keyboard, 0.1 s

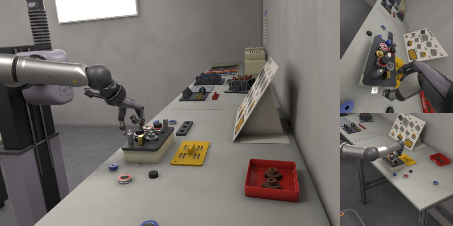R -134 262 834, 0 100 0, 76 0 65, 30, tips 13 10 105, 12 69 105, 5 36 62, -8 34 55. Base. Camera 380, -2 25 97, 100 8 0

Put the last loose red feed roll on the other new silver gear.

> a4 f11 s20 q2
